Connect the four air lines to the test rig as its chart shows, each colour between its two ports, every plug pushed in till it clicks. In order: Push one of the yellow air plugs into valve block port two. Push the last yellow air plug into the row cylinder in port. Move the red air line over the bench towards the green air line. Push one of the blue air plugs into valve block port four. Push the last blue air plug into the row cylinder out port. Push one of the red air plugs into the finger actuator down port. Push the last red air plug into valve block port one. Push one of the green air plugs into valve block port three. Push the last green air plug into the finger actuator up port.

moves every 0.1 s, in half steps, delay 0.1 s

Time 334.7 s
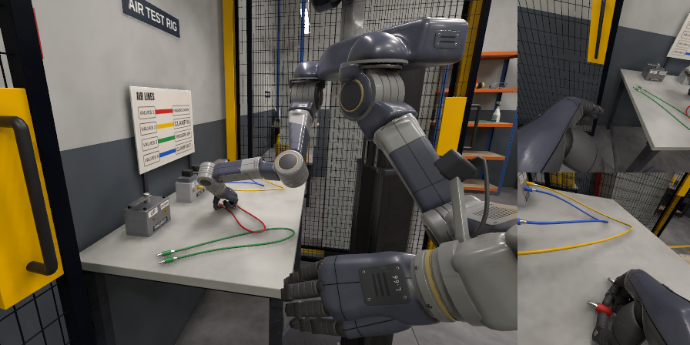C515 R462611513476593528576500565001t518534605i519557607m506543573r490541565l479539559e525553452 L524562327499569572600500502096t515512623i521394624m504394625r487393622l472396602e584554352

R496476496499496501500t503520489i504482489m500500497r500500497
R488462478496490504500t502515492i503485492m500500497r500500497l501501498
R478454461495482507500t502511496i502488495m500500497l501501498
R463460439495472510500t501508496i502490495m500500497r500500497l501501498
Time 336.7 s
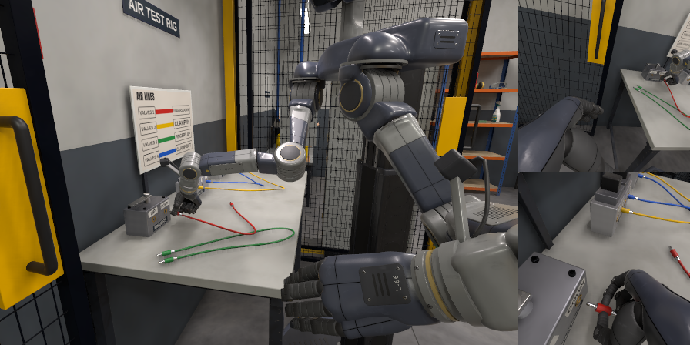C515 R426602473453587487520525595001t517535605i520557608m506545562r490543555l478542550e523546446 L525562327499569572600500502096t515512623i521394624m504394625r487393622l472396602e584554352

R489500502
R489500502
R491498502
R493498504
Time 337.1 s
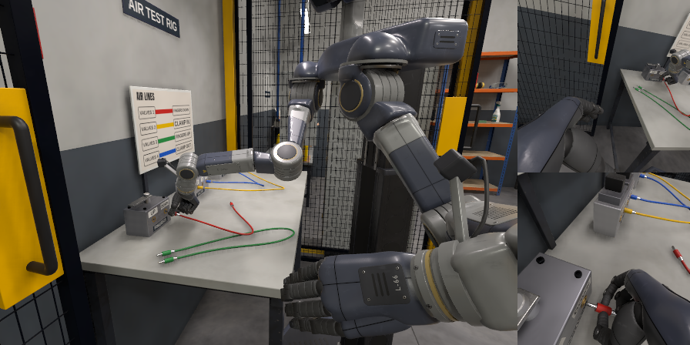C515 R424602473453587487520525595001t517535605i520557608m506545562r490543555l478542550e521546446 L524562327499570572600500502096t515512623i521394624m504394625r487393622l472396602e584554352

R494496505499500496500
R496496504498500491500
R499494501498502486500
R500492500497504479500
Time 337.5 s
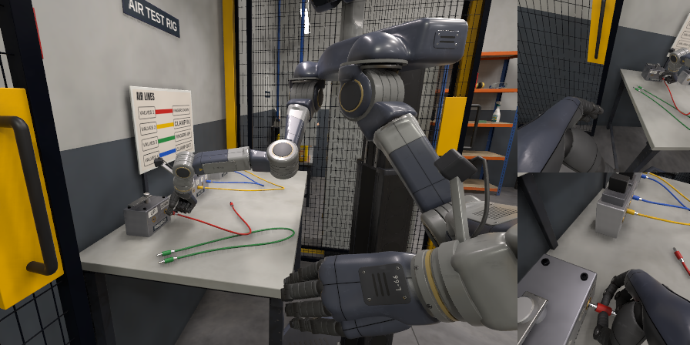C515 R423602473456589486521525594001t518535605i520557608m506545562r490543555l478542550e518544446 L525562327499570572600500502096t515512623i521394624m504394625r487393622l472396602e584554352

R500490500494504476500
R500490500493502474500t503512494i501488492m500500501
R501490501494502476500t503514493i501485491
R501492501495502480500i502486491
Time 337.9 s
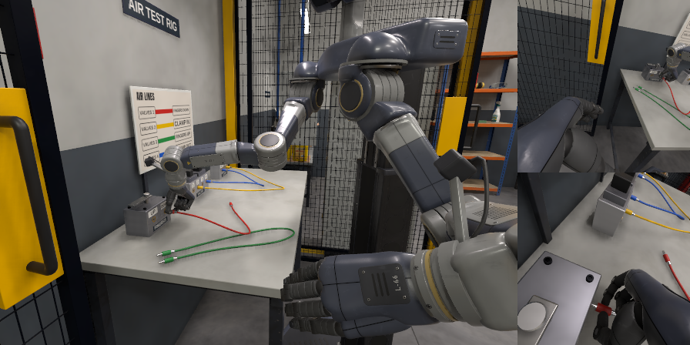C515 R423600473472595484528524593001t518535605i519557607m506545562r490543555l478542550e508538447 L524562327499569572600500502096t515512623i521394624m504394625r487393622l472396602e584554352

R500496503t502509496i502491495
R499498501500500497500
R497498503
R494498503t502511495i501489494
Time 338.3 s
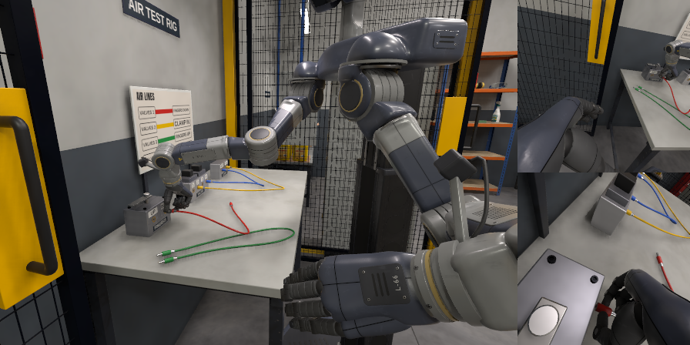C515 R423600473481596482531523592001t518535605i519557608m506545563r490543555l478542550e503535448 L525562327499569572600500502096t515512623i521394624m504394625r487393622l472396602e584554352

R493498504t503513494i502487492
R493498504t503516492i503485490
Rt504518490i504483488
Rt504519488i504481486
